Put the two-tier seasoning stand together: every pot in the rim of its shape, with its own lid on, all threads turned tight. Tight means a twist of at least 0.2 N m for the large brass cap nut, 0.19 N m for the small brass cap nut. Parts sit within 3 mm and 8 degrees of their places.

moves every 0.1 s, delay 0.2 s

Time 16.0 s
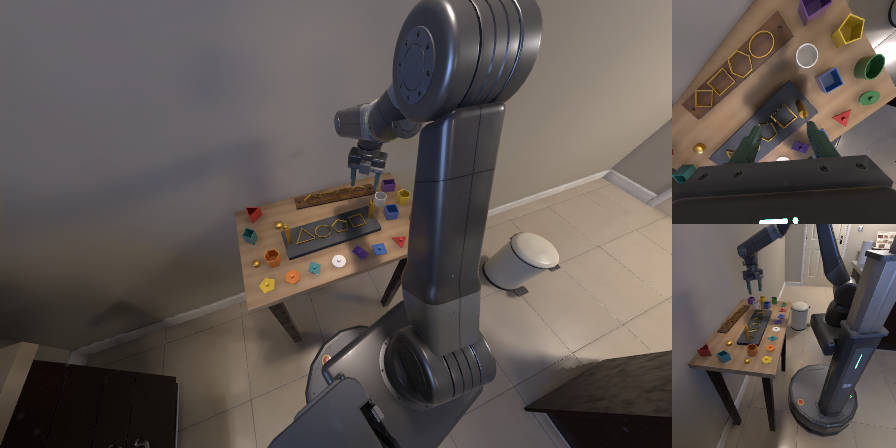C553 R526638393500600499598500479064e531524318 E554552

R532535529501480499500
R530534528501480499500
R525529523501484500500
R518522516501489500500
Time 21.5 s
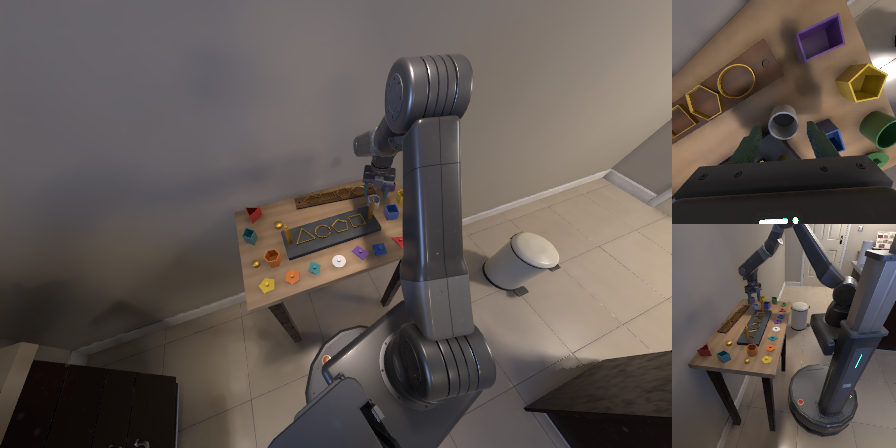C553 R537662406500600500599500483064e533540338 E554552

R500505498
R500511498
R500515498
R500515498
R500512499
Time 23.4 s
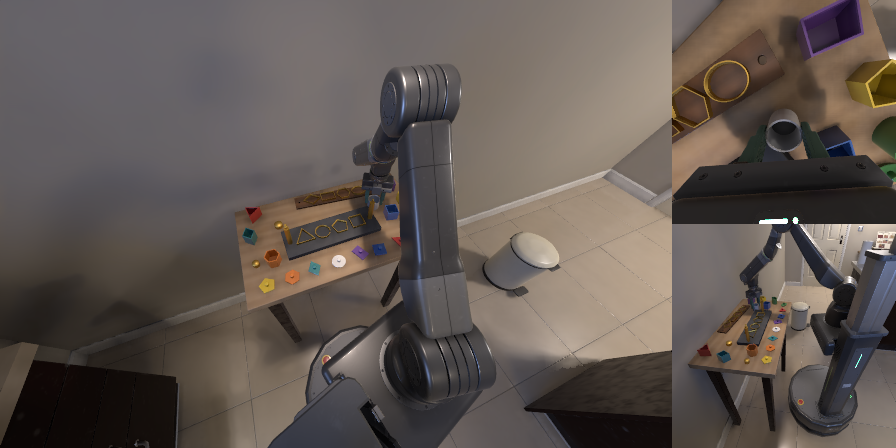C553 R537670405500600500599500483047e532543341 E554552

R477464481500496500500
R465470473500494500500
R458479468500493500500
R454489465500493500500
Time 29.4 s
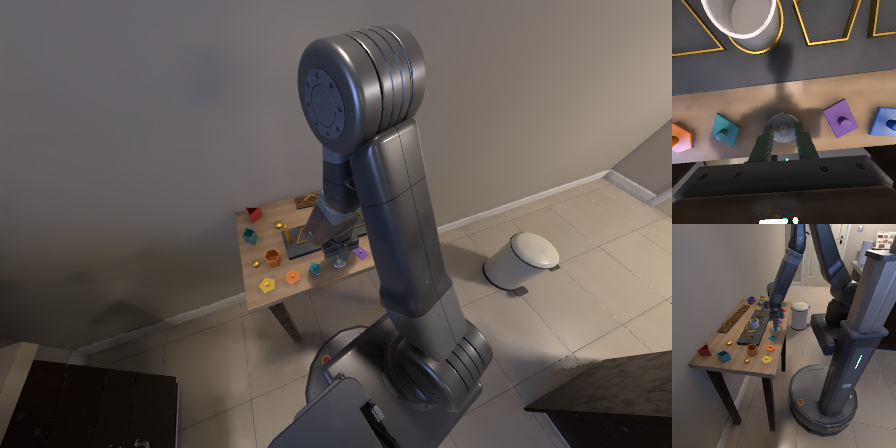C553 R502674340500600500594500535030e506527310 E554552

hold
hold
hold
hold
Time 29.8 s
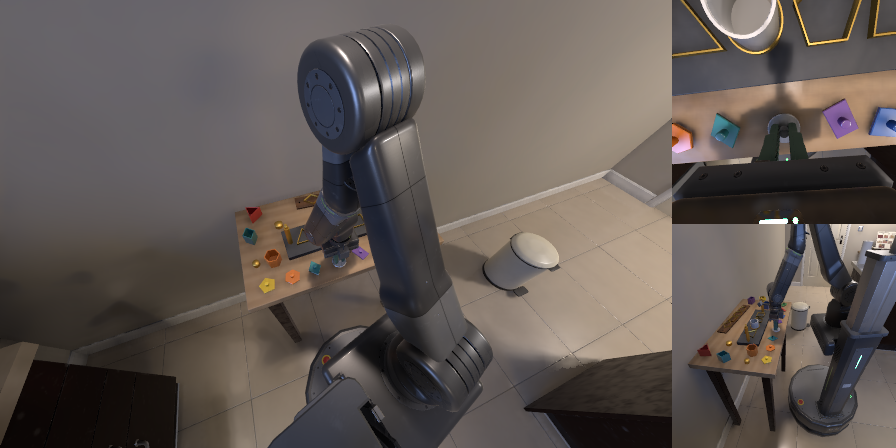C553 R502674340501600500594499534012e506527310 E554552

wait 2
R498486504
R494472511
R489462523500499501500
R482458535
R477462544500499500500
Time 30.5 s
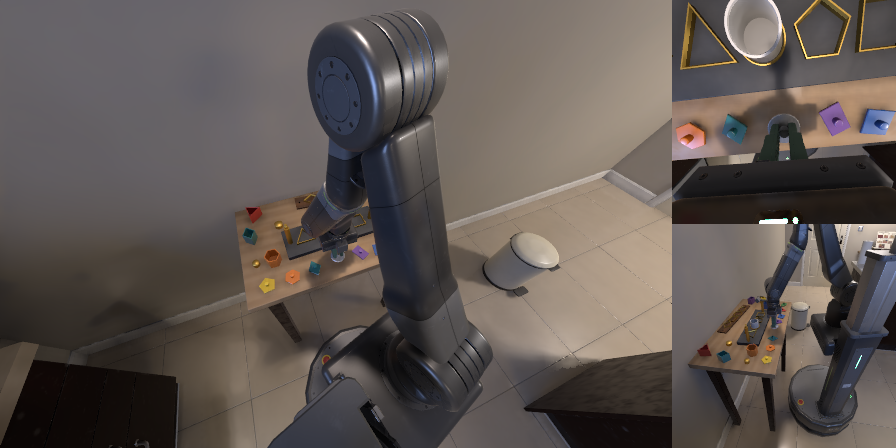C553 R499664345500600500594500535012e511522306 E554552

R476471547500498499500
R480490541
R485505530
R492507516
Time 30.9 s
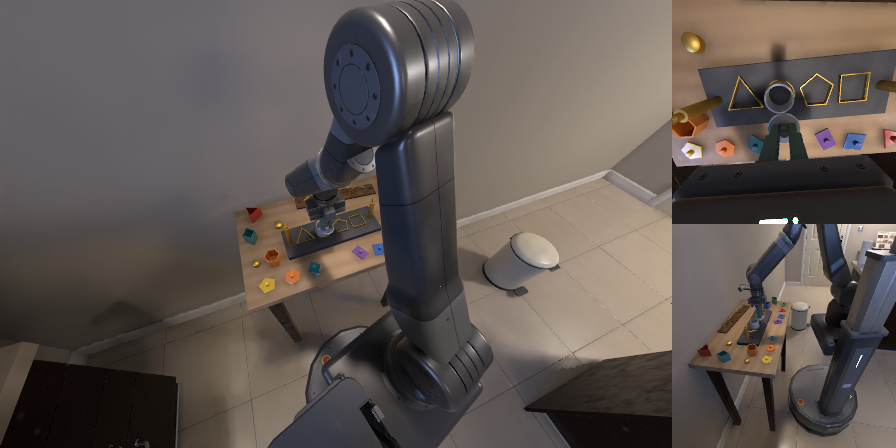C553 R489652364501600499593499537012e512523308 E554552

R498502505
hold
hold
R500504500
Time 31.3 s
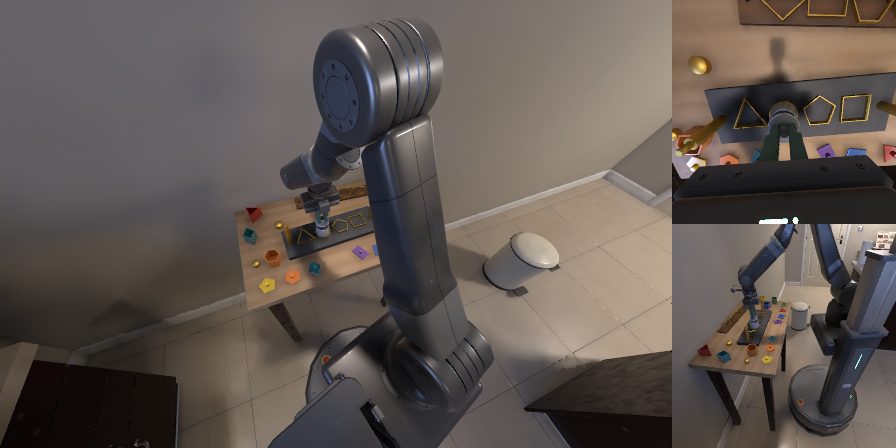C553 R487654368501600500593500537012e510526311 E554552

R500509500
R501509500
R501506499
R501505499
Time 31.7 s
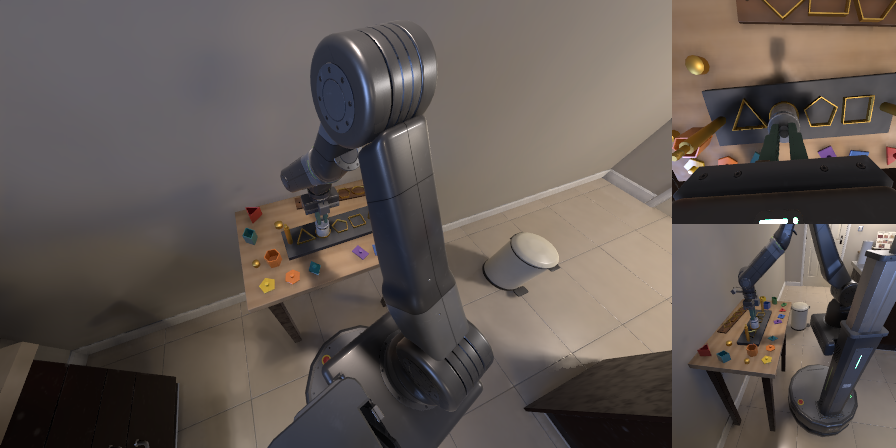C553 R487657368501600500593499537012e509527312 E554552

R501505499
hold
hold
R501501500500500500513
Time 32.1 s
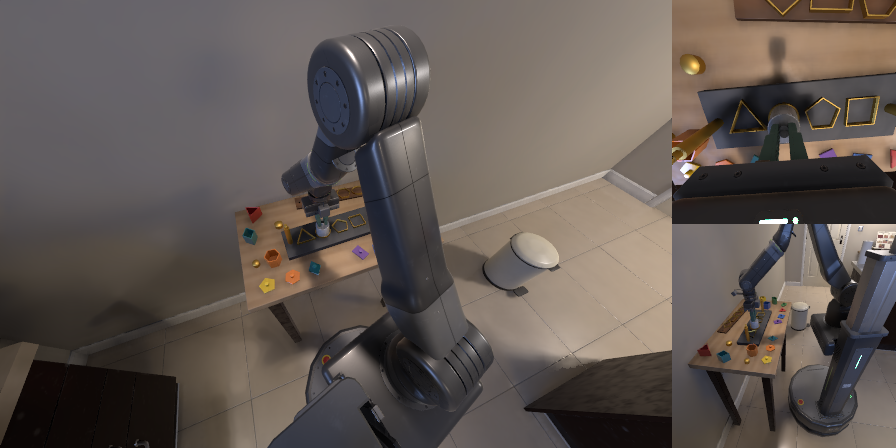C553 R487659368501600500593499537012e508528313 E554552

hold
hold
hold
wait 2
R500498499
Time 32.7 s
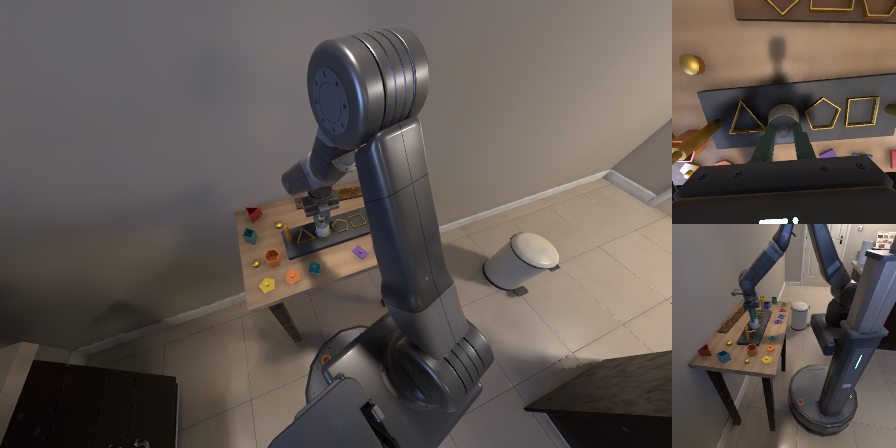C553 R487659368501600500593500537025e508528314 E554552

R498488500500498500500
R493477502500496500500
R480471505500489501500
R465473509500482500540
R455482512500478500500
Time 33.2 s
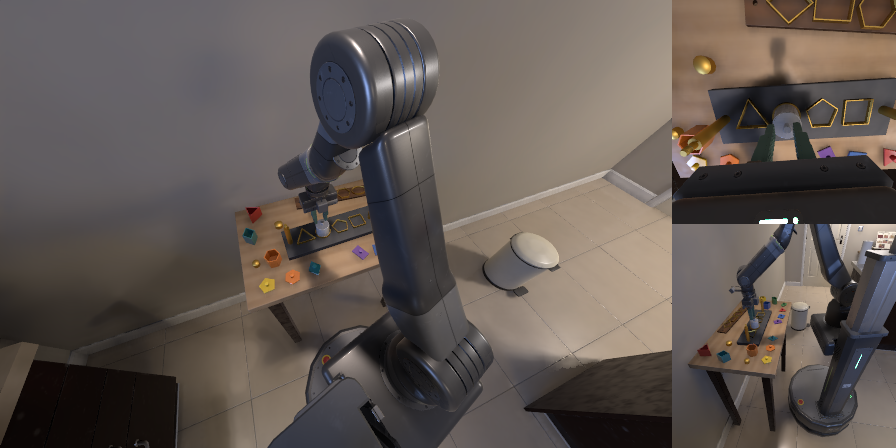C553 R482651369500600500590500544025e509526310 E554552

R451493513500475500500
R450501514500474500500
R450505514500475500500
R450509513500475501500
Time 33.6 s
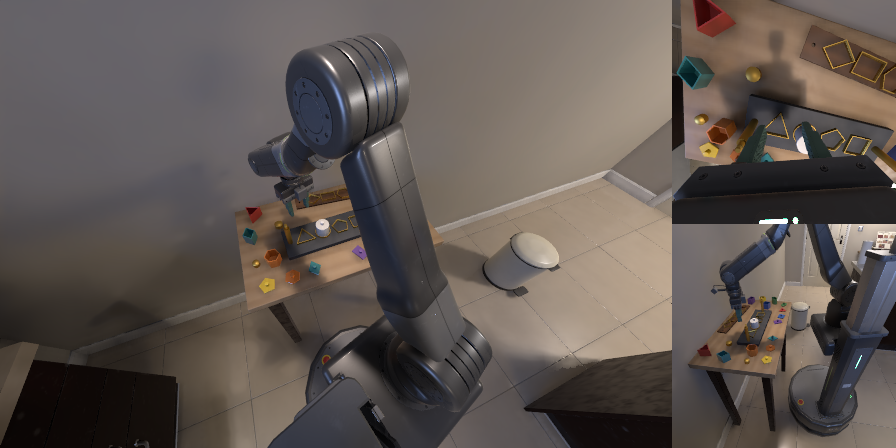C553 R462647375501600500568499573065e500531312 E554552

R451512513500475501500
R452515514500475501500
R451517514500475501500
R452519513500476501500
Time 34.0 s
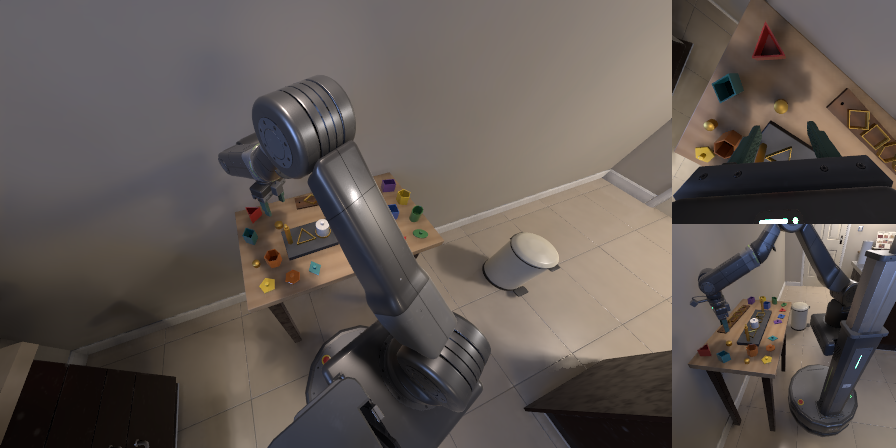C553 R440652381501600500537500593065e487544317 E554552

R455520512500477501500
R464518510501481501500
R474514507501487501500
R487507504500493501500
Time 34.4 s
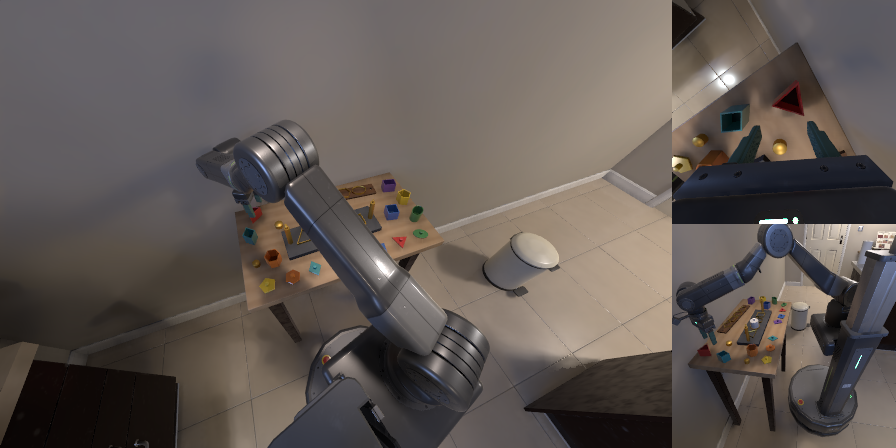C553 R421660385500600500504500600065e475561321 E554552

hold
hold
hold
R501505501
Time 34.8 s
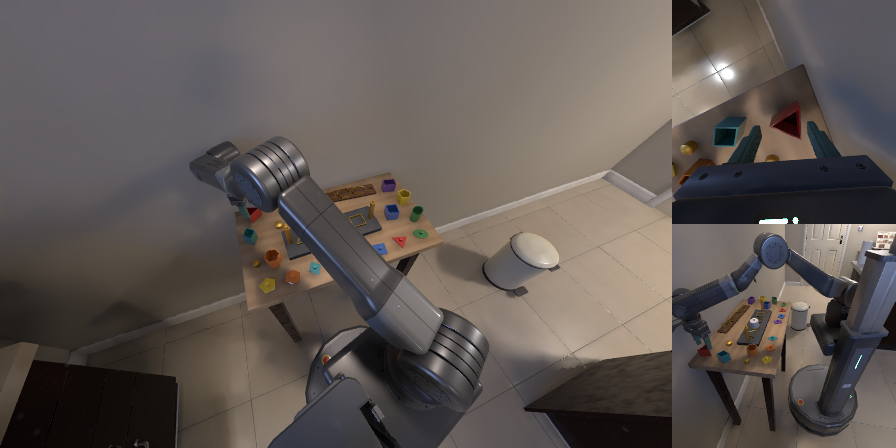C553 R418662387500600499498501600065e473565322 E554552

R501512501
R501516501
R501515500
R502511500
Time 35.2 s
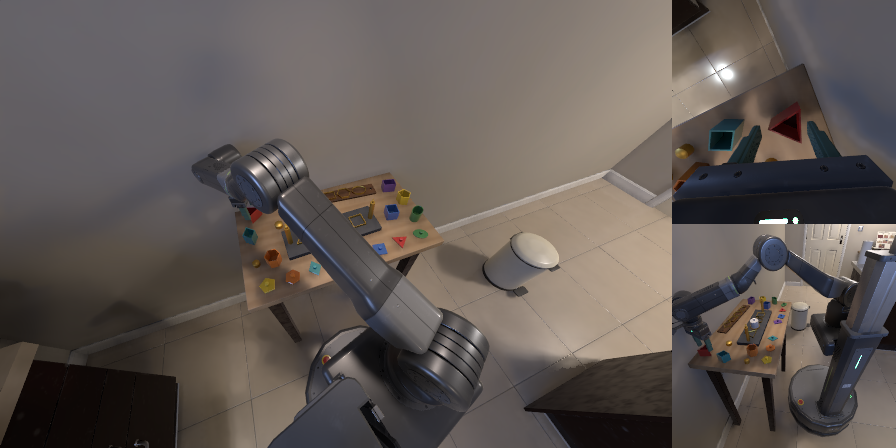C553 R418667387500600499498501600065e472567323 E554552

R502508499
hold
R501501500
R501499500
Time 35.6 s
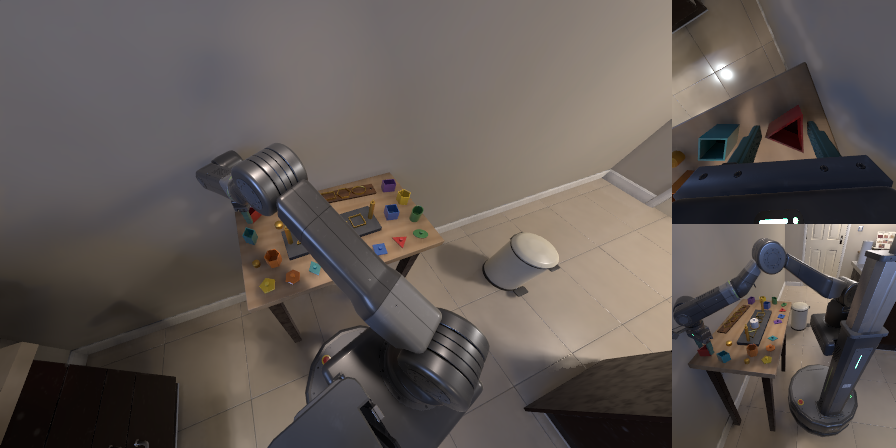C553 R418671387500600499498501600065e471569324 E554552

R501499500501500500474
hold
R502499499500500500500
hold
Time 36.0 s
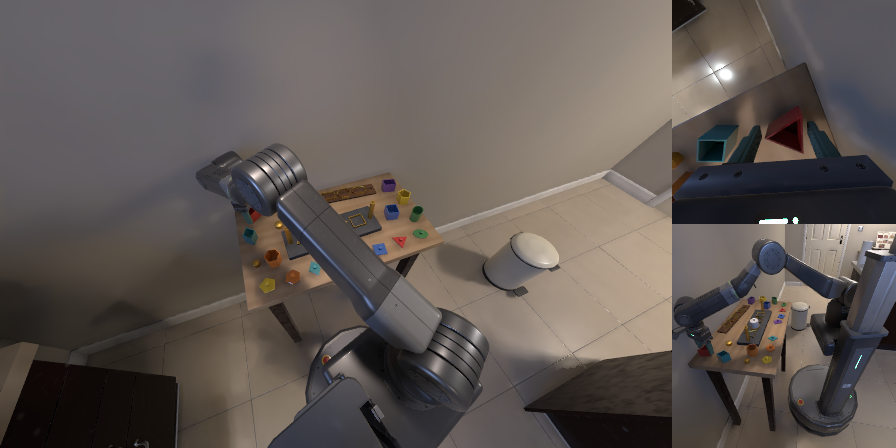C553 R417671387500600500498500600065e471569323 E554552

hold
R501499500
hold
hold
hold
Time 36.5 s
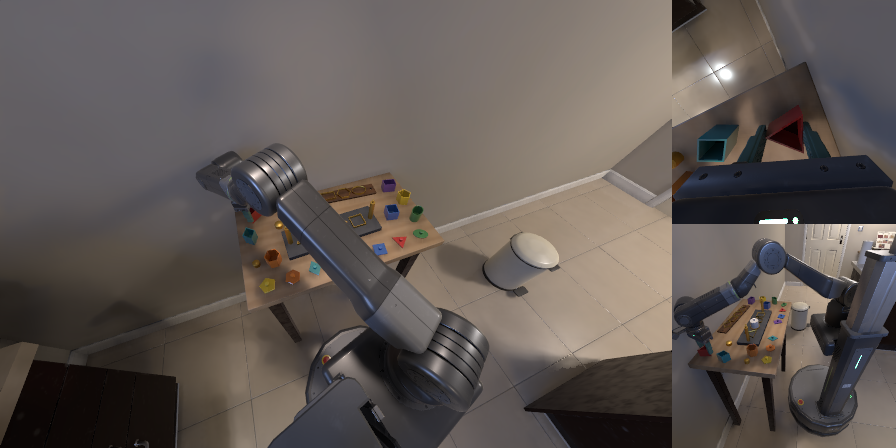C553 R418671387500600500498500600049e471569323 E554552

R505486497500502500500
R512473494500504500500
R523460488500508500500
R534456482500512500500
R541456479500515500500
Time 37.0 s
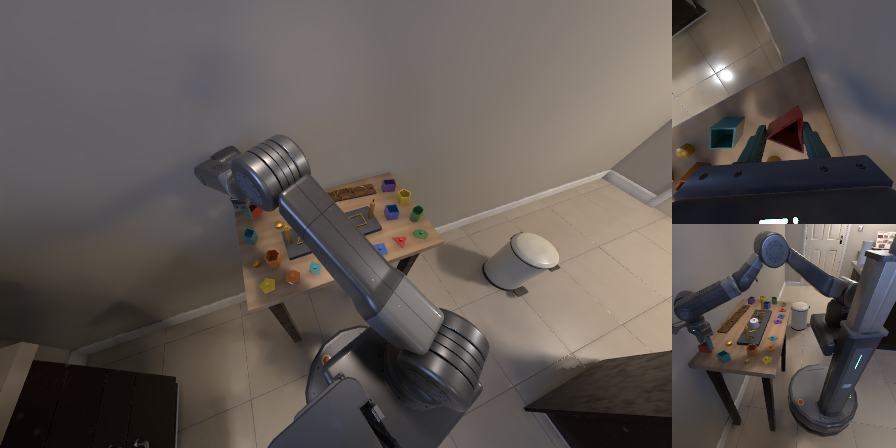C553 R423661384500600500505500600049e475559320 E554552

R545460477499516500500
R547464476499517499500
R548467475500518499500
R550472473500519500500
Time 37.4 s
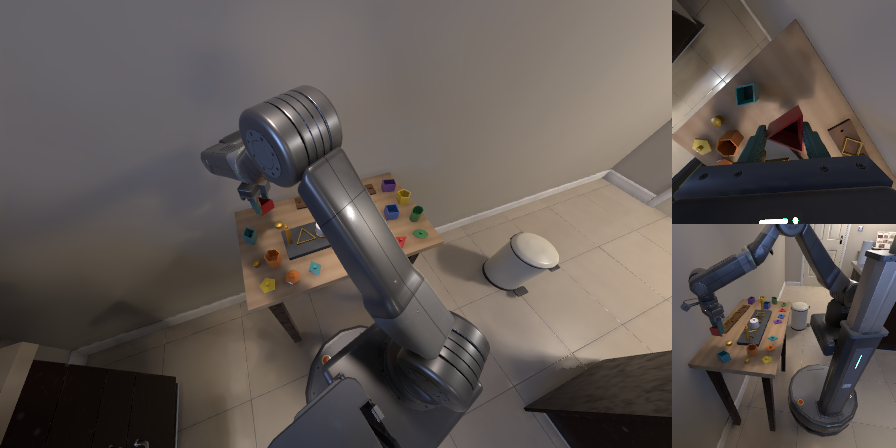C553 R440644375500600500528500596049e490538312 E554552

R552480473499519500500
R550495474499518499500
R544513477500516499500
R530536484500511500500
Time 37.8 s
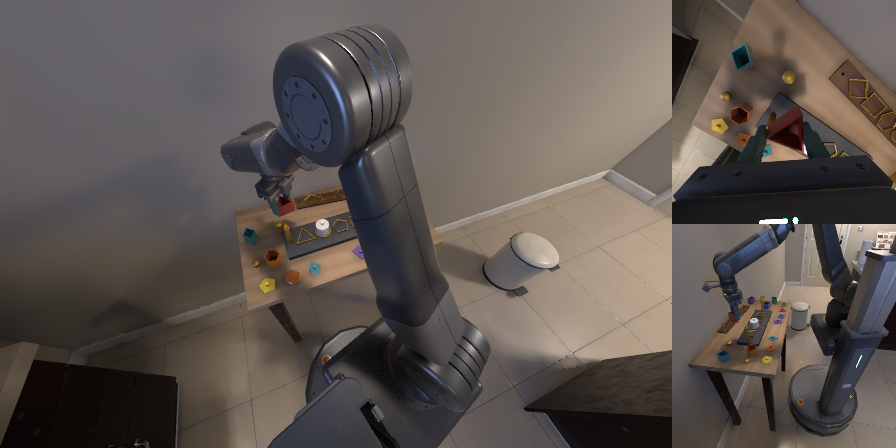C553 R461636364500600500553500585049e504524302 E554552

R516551491500506500500
R507550497
R503538499
R502520499
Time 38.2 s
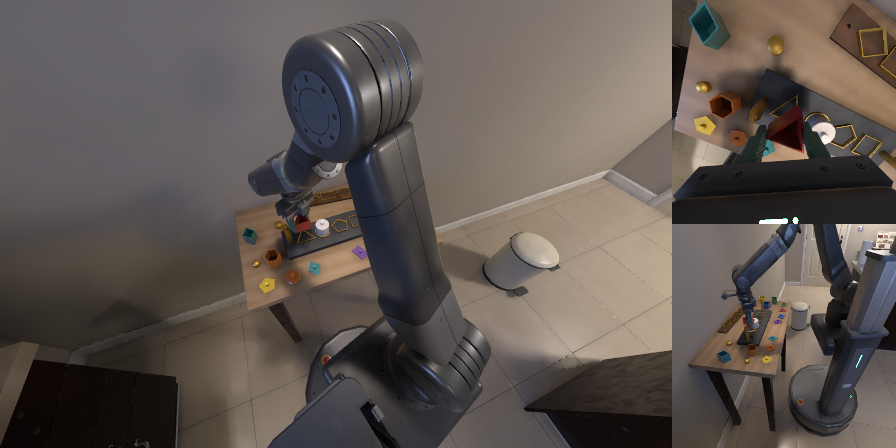C553 R470655360500600500562500579049e502527306 E554552

R501506499
hold
hold
R501503500
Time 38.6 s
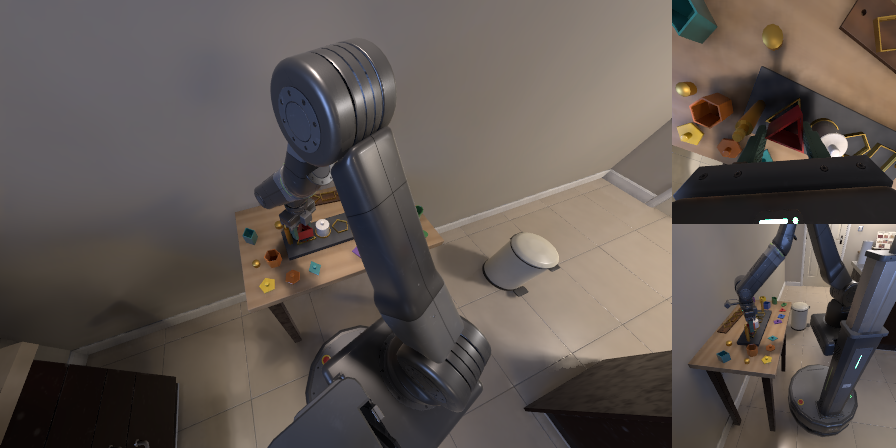C553 R470660360500600500562500579049e499530308 E554552

R501507500
R502508500
R502507500
R501507500
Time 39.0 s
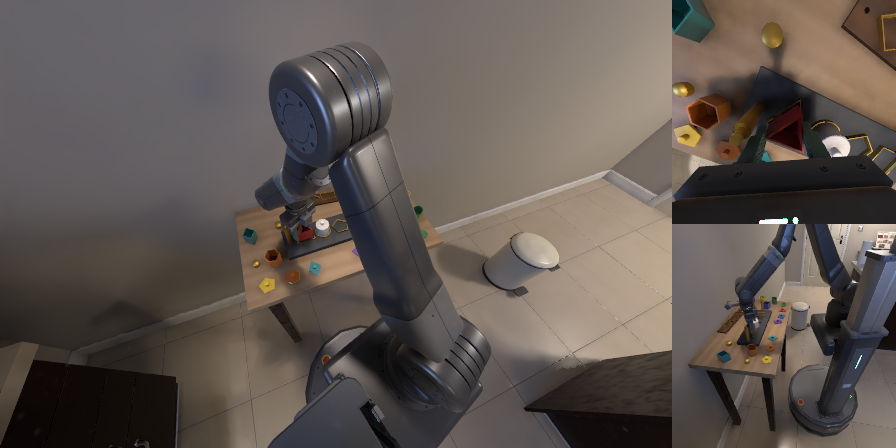C553 R470663360500600500562500579049e498531310 E554552

R501507500
hold
hold
hold
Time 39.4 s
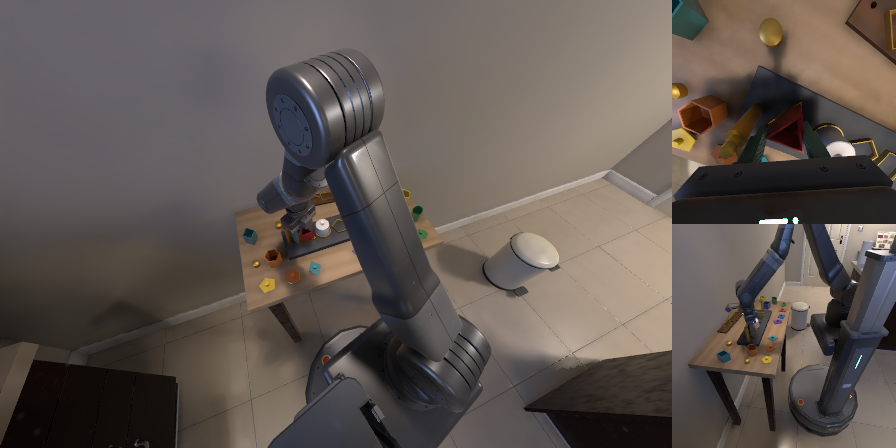C553 R470665360500600500562500579049e497532311 E554552

hold
R501501499500500500511
hold
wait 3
R501499500
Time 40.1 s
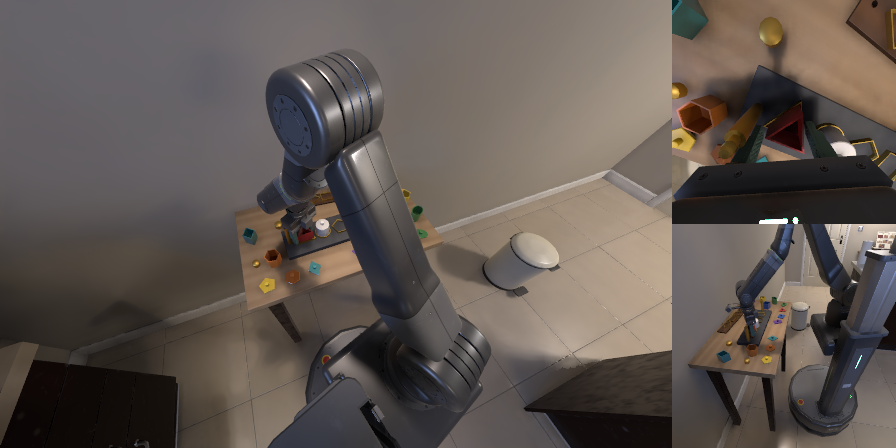C553 R470666360500600500562500579060e497533311 E554552

R502491500
R503477500
R514468500
R532468500
R549477500500499500470
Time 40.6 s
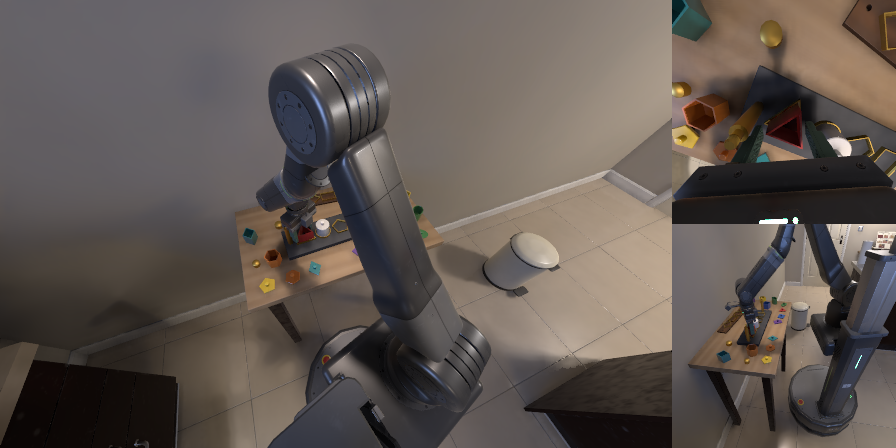C553 R471659360500600500562500579060e502528307 E554552

R560490500
R566502500500499500500
R567509500499499499500
R567513500500498499500
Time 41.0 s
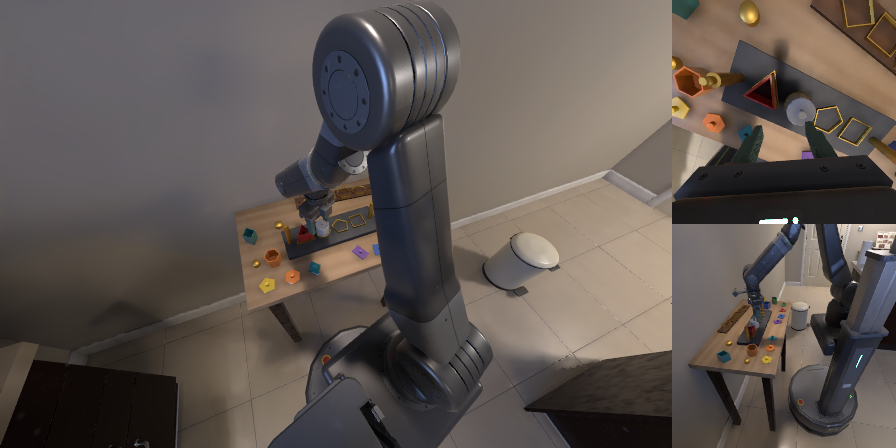C553 R492652360500600500561500579043e515521306 E554552

R566515501
R566516500500499500500
R565517500500499500500
R565518501
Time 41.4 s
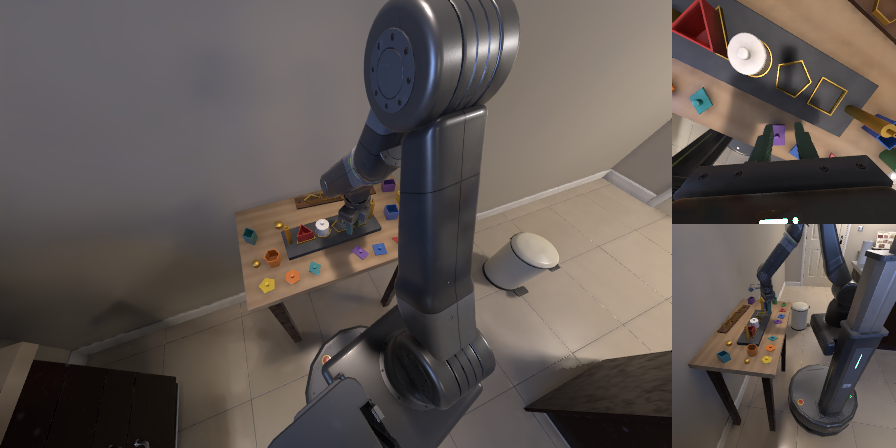C553 R520658361500600500559500581030e526521312 E554552

R565518501500499499500
R560516500500499499500
R549512500500499499500
R532507500
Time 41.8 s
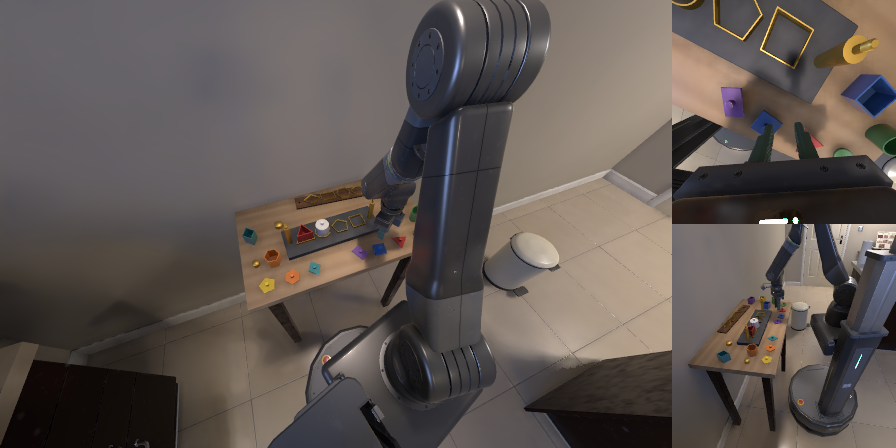C553 R547665361499600499558501581030e539525321 E554552

R514502500
R503500499
hold
hold
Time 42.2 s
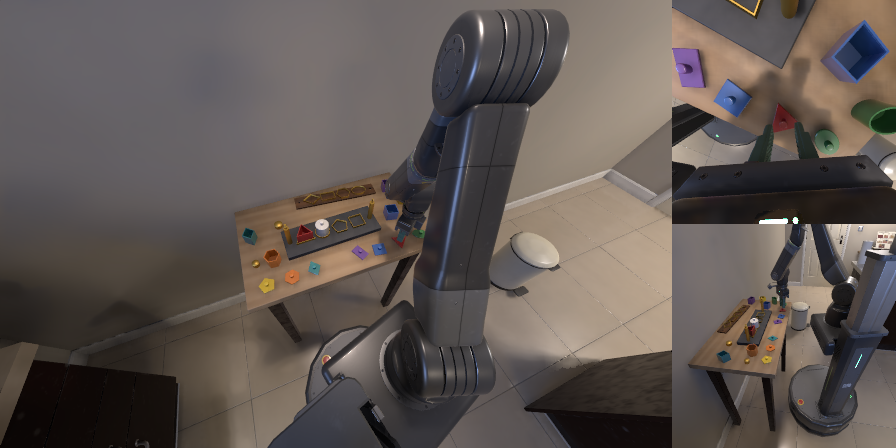C553 R558668361499600499558501582030e544526323 E554552

hold
hold
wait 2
R499506499
R498512499
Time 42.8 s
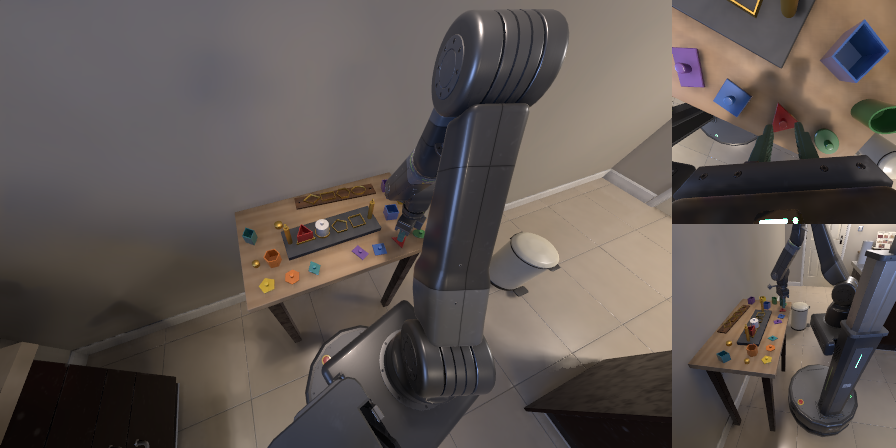C553 R558668361500600499558500582030e544526323 E554552

R499514499
R500511499
R500506499
hold
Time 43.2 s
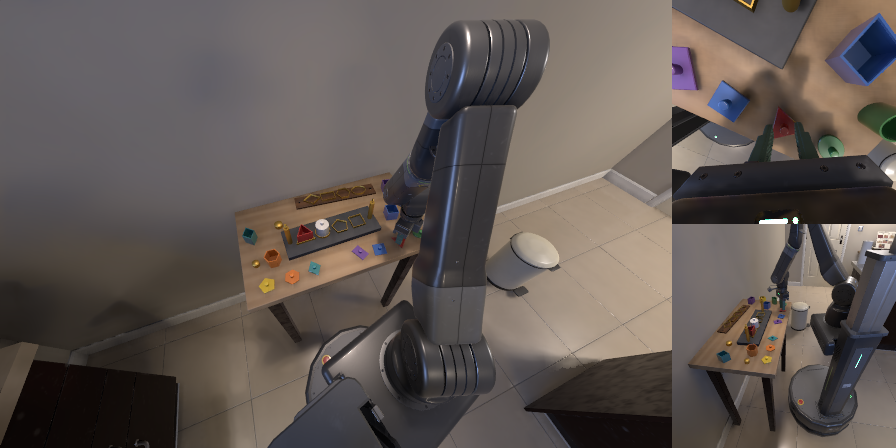C553 R558673361500600499558501582030e543529328 E554552

hold
R500499499501500500470
hold
hold
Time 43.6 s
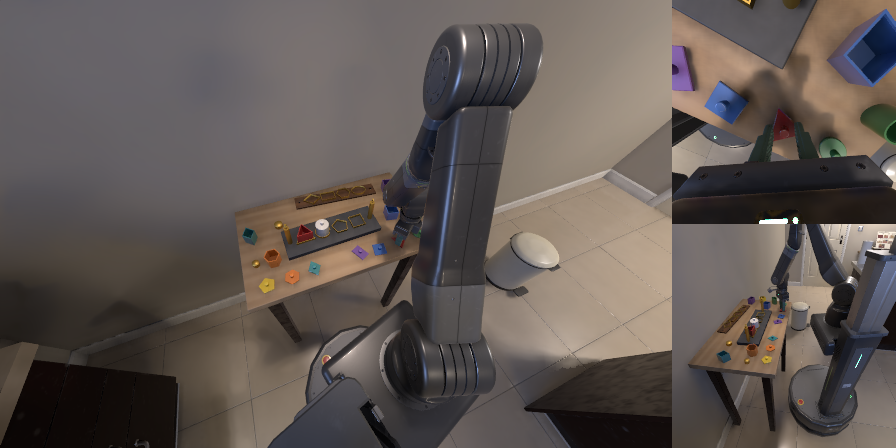C553 R558674361500600500558500582030e543530328 E554552

hold
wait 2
R492492499500502500500
R482483499500504500500
R466476499500508500500
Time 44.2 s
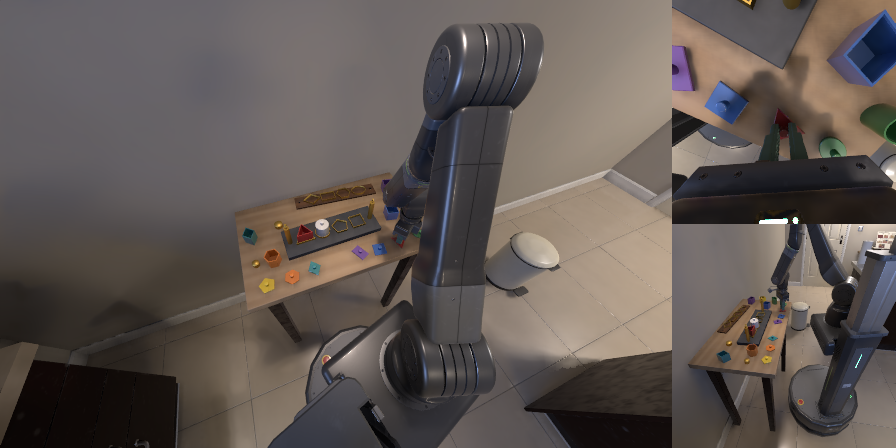C553 R557673361500600500558500581012e542529327 E554552

R452473500500512500500
R444473500500514500500
R443475500500514501500
R442477500500514501500
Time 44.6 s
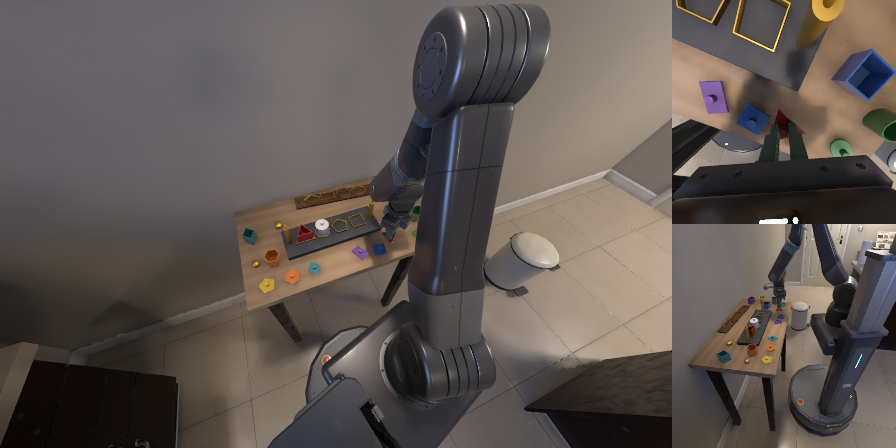C553 R541663361501600500569499573012e532522316 E554552

R441479500500515501500
R440481500500515501500
R440484500499515501500
R439488500499515501500
